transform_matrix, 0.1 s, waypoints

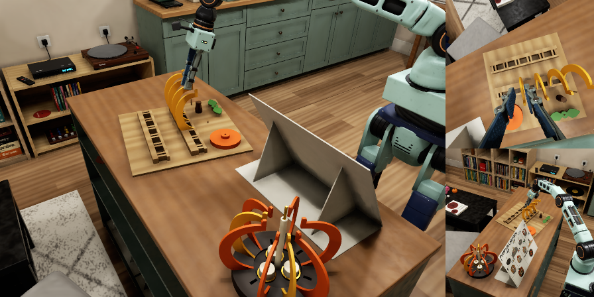R 605 -507 218, 33 -6 -94, -22 -98 -1, 24. Base. Camera 1103 473 716, -45 -68 -58, -84 55 0
matrix: 0.920 -0.217 0.326 0.605 -0.208 -0.976 -0.063 -0.507 0.331 -0.010 -0.943 0.218; gripper: 0.024
base: 0.000 0.000 0.000

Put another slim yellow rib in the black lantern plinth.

matrix: 0.918 -0.226 0.325 0.612 -0.216 -0.974 -0.067 -0.511 0.332 -0.009 -0.943 0.167
